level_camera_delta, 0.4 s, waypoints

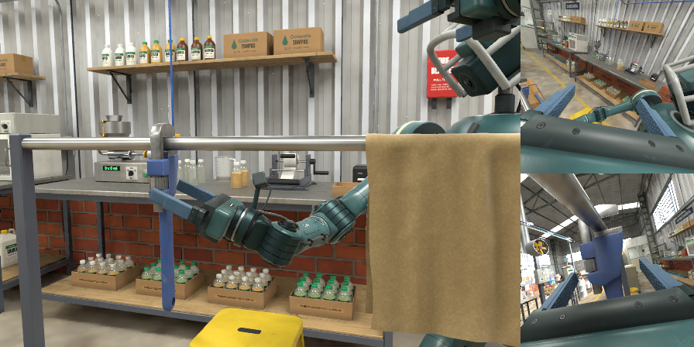R -156 102 713, -90 -42 15, 17 0 99, 110. L 275 -157 661, -38 12 92, 92 4 38, 110. Camera 1218, 0 10 99, 100 1 0

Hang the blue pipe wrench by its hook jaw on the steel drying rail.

R562528501500500500500 L500500500
